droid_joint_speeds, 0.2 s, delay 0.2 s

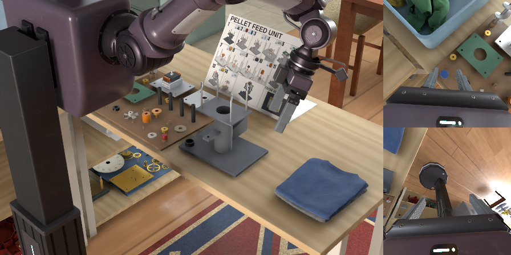R joints -1 135 -17 114 -76 51 153, 269 -437 1210, -36 17 -92, -73 -67 16, 110. L joints 63 74 -112 89 -22 -30 138, 444 515 862, 38 33 -87, 65 -76 0, 44. Torso joints 880. Base. Camera -654 -1083 1914, 59 59 -55, 70 -71 -1

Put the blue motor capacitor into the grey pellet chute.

[0.04, 0.00, -0.02, 0.02, 0.00, -0.01, 0.00, 0.00, 0.00, 0.02, 0.00, 0.03, 0.01, 0.00, -0.01, 0.60, 0.000, 0.000, 0.000, 0.00]
